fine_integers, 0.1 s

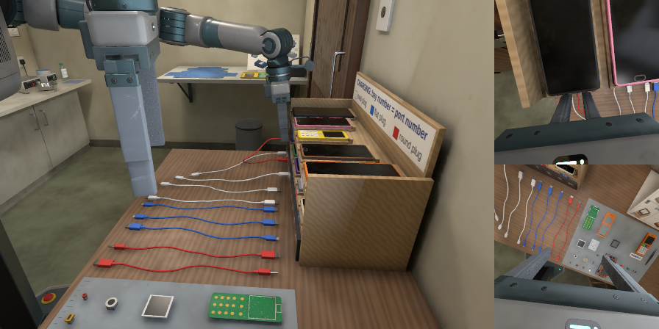R 465 -355 253, 0 0 -100, 0 -100 0, 128. L 786 87 92, 13 -4 -99, -26 -96 0, 24. Camera 524 -717 416, 16 88 -45, 98 -18 0
46523,-35513,25293,-31390,13,12,12800,78572,8657,9157,30886,-4143,2138,2395

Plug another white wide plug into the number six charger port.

46526,-35518,25292,-31400,13,-4,12800,77834,8850,10490,30887,-4142,2142,2395
